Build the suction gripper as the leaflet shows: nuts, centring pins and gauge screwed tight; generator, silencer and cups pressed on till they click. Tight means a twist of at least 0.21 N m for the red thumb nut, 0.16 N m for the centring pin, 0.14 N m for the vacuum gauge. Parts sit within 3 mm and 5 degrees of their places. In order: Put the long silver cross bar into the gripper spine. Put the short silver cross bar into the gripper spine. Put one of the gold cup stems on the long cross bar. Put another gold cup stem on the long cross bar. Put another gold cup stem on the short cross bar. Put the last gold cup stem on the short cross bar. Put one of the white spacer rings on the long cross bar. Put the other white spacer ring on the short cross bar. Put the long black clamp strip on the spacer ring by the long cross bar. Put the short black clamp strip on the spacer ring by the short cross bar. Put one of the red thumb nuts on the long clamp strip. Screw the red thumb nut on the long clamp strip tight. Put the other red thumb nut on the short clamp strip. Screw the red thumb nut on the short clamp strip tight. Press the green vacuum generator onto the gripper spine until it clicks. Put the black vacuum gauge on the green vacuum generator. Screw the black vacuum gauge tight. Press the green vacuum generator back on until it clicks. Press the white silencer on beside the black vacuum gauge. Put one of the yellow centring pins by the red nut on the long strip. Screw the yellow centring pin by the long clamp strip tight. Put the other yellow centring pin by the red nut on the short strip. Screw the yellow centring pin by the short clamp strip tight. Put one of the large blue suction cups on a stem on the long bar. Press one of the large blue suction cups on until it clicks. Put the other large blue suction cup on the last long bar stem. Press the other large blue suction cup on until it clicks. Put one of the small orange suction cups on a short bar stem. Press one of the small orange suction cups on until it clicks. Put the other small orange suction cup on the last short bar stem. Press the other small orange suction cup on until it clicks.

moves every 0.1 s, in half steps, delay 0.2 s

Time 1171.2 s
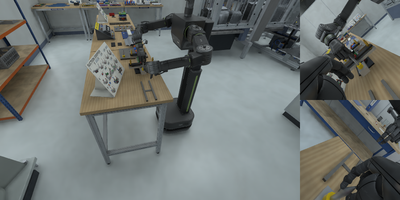C542 R489640520501600499537499407000t504535604i521545605m506537564r492535558l482533551e486598615 L503630461493594533522534409052t513493605i520429606m506428605r491466555l482467550e579585442

Ri497495497
Rt507504498i496495497
Rt508505498
Ri497494497
Rt509506497i498493497
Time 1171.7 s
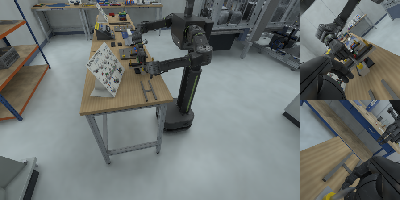C542 R489640520501600499537499407000t506534604i517547605m506537564r492535558l482533551e486598615 L503630461492594533522534409052t513493605i520429606m506428605r491466555l482467550e579585442

hold
Rt504496500i498502500
Rt503494501i499504501
Rt502493501i499506500
Rt499495500i501504500
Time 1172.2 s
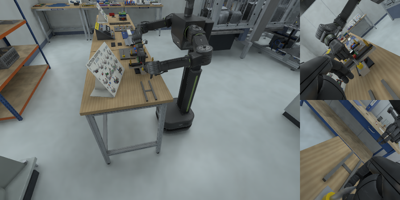C542 R488640520501600499537499407000t510531603i513550605m506537564r492535558l482533551e486598615 L503631461493594533522534409052t513493605i520429606m506428605r491466555l482467550e579585442

Rt494498500i505502500
Rt491503500i509498500
Rt490506500i510495500
Rt494507500i506493500
Rt501508500i500492499
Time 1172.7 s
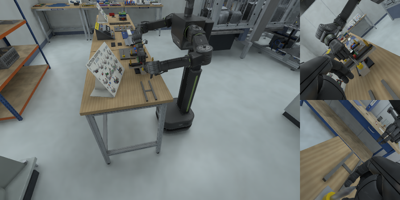C542 R488640520501600499537499407006t505526604i520553605m506537564r492535558l482533551e486598615 L503630461493594533522534409052t513493605i520429606m506428605r491466555l482467550e579585442

Rt507510499i495490497
Rt509510499i494490497
Rt508504499i496495498
hold
Rt508503499i498495498
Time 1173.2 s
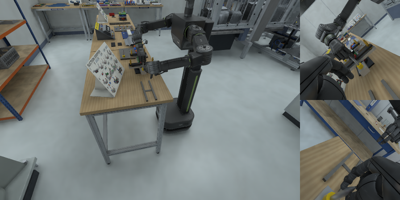C542 R489640520501600499537499407000t504535604i520545605m506537564r492535558l482533551e486598615 L503630461492594533522534409052t513493605i520429606m506428605r491466555l482467550e579585442

Rt508504499i497495498
Rt508505498i497494497
Rt509505498i497494497
Ri498493497
Ri498493497
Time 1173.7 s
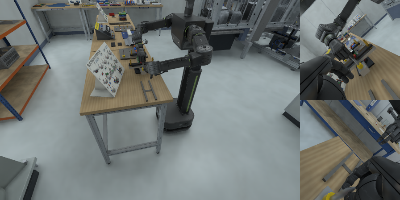C542 R489640520501600499537499407000t506534604i517547605m506537564r492535558l482533551e486598615 L503631461493594533522534409052t513493605i520429606m506428605r491466555l482467550e579585442

Rt508507497
Rt504495500i498503500
Rt504492500i499506500
Rt502493501i500506500
Rt497496500i503503500
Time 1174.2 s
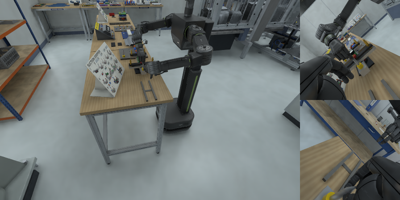C542 R488640520501600499537499407001t509530604i513550605m506537564r492535558l482533551e486598615 L503631461493594533522534409052t513493605i520429606m506428605r491466555l482467550e579585442

Rt492501500i508499500
Rt490505500i510495500
Rt492507500i508494500
Rt498507500i502493499
Rt505509499i497492498
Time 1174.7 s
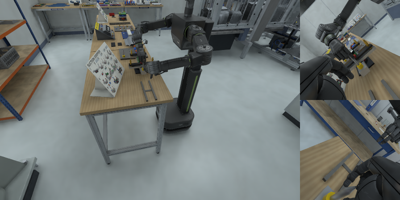C542 R488640520501600499537499407004t503528604i522551605m506537564r492535558l482533551e486598615 L503630461493594533522534409052t513493605i520429606m506428605r491466555l482467550e579585442

Rt509510499i495490497
Rt509505500i496494499
hold
Rt508504499i497495498
Ri496494497
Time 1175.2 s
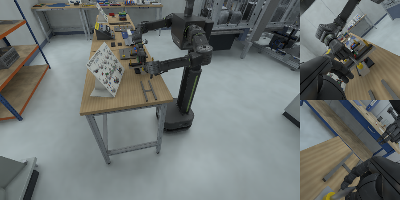C542 R489639520501600499537499407000t504534604i521546605m506537564r492535558l482533551e486598615 L503630461492594533522534409052t513493605i520429606m506428605r491466555l482467550e579585442

Rt509505498
Rt509506498
Rt510507497i498493497
Ri498493497
hold
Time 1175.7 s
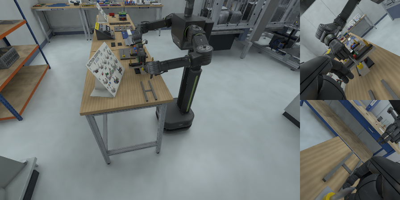C542 R489640520501600499537499407000t506533604i517548605m506537564r492535558l482533551e486598615 L503630461493594533522534409052t513493605i520429606m506428605r491466555l482467550e579585442

Rt505497501i498502500
Rt504494501i498505500
Rt504493501i499506500
Rt500496500i502504500
Rt494499500i506501500
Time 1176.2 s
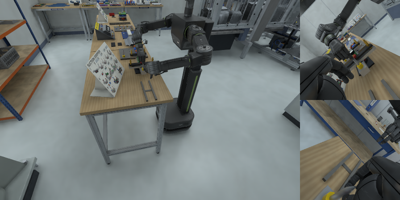C542 R488640520501600499537499407004t510528605i513552605m506537564r492535558l482533551e486598615 L503630461493594533522534409052t513493605i520429606m506428605r491466555l482467550e579585442

Rt490504500i510496500
Rt490506500i509494500
Rt495507499i505493499
Rt503508499i499492498
Rt508510499i495490498
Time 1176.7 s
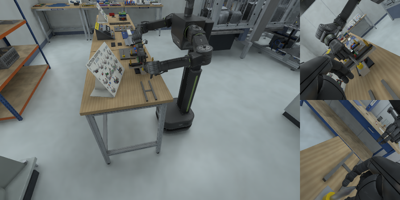C542 R488640520501600499537499407002t501529605i523550605m506537564r492535558l482533551e486598615 L503630461493594533522534409052t513493605i520429606m506428605r491466555l482467550e579585442

Rt509509499i495491498
Rt508504500i496495499
R500500503
Rt508504498i497496497
Ri497495497
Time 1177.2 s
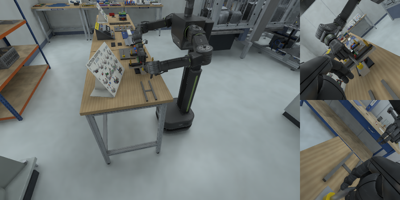C542 R489639520501600499537499407000t505535604i520545605m506537564r492535558l482533551e486598615 L503630461492594533522534409052t513493605i520429606m506428605r491466555l482467550e579585442

Rt508505498i497494497
Rt508505498i497494497
Rt508505498i497493497
hold
Rt508507497
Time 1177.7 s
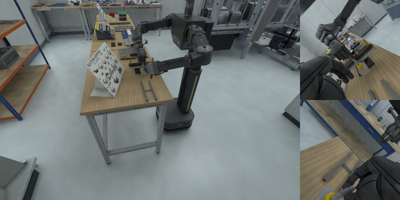C542 R489640520501600499537499407000t507534604i516548605m506537564r492535558l482533551e486598615 L503630461493594533522534409052t513493605i520429606m506428605r491466555l482467550e579585442

Rt503495500i499504500
Rt503492500i499506500
Rt501493501i500506500
Rt496496501i504503500
Rt491501500i509498500
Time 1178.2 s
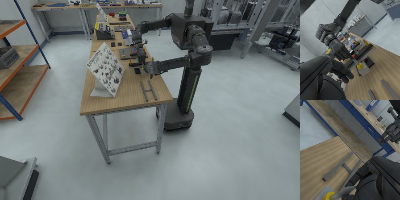C542 R488640520501600499537499407004t511528604i513552605m506537564r492535558l482533551e486598615 L503630461493594533522534409052t513493605i520429606m506428605r491466555l482467550e579585442

Rt489505500i510495500
Rt493507500i507494500
Rt500508500i501493499
Rt506510499i496491498
Rt509510498i494490497
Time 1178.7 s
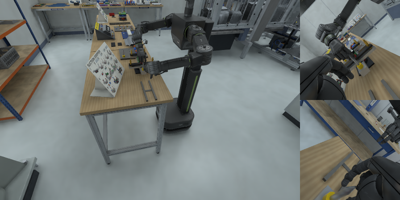C542 R488640520501600499537499407001t500530604i524549605m506537564r492535558l482533551e486598615 L503630461493594533522534409052t513493605i520429606m506428605r491466555l482467550e579585442

Rt509505499i496494498
Ri497495498
hold
Rt508505499i497494498
Rt509505498i497494497
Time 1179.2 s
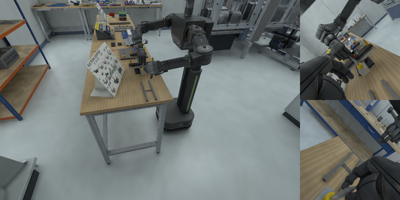C542 R488640520501600499537499407000t505534604i519547605m506537564r492535558l482533551e486598615 L503630461493594533522534409052t513493605i520429606m506428605r491466555l482467550e579585442

Ri497493497
Ri497493497
Rt509507497
hold
Rt505497500i499502500
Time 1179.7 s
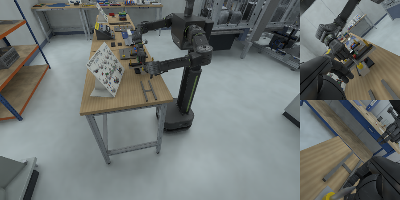C542 R488640520501600499537499407000t507532604i514549605m506537564r492535558l482533551e486598615 L503631461493594533522534409052t513493605i520429606m506428605r491466555l482467550e579585442

Rt504493501i499505500
Rt503493501i500506500
Rt499496500i503504500
Rt493500500i507500500
Rt489504500i509496500
